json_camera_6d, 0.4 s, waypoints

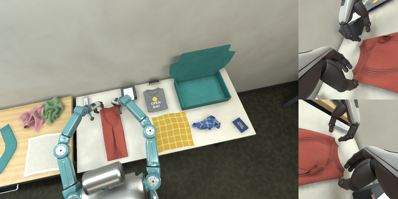R -262 51 1426, 2 41 91, -86 -45 23, 32, tips 15 23 124, 21 70 126, 4 71 125. L -406 83 1419, 7 40 91, -50 80 -32, 33, tips 15 -23 124, 21 -71 125, 4 -71 125. Base. Camera 1344, -5 -42 -90
{"right": {"position": [-0.262, 0.051, 1.426], "rotation": [-0.505, 0.792, -0.342, -0.863, -0.452, 0.226], "gripper": 0.032, "thumb": [0.015, 0.023, 0.124], "index": [0.021, 0.070, 0.126], "middle": [0.004, 0.071, 0.125]}, "left": {"position": [-0.406, 0.083, 1.419], "rotation": [0.861, 0.439, -0.257, -0.504, 0.804, -0.316], "gripper": 0.033, "thumb": [0.015, -0.023, 0.124], "index": [0.021, -0.071, 0.125], "middle": [0.004, -0.071, 0.125]}, "base": [0.000, 0.000, 0.000]}

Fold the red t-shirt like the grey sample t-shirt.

{"right": {"position": [-0.267, 0.070, 1.451], "rotation": [-0.505, 0.793, -0.341, -0.863, -0.453, 0.225], "gripper": 0.033, "thumb": [0.015, 0.022, 0.124], "index": [0.021, 0.070, 0.126], "middle": [0.004, 0.071, 0.125]}, "left": {"position": [-0.403, 0.098, 1.446], "rotation": [0.861, 0.438, -0.257, -0.504, 0.804, -0.316], "gripper": 0.033, "thumb": [0.015, -0.023, 0.124], "index": [0.021, -0.070, 0.126], "middle": [0.004, -0.071, 0.125]}, "base": [0.000, 0.000, 0.000]}
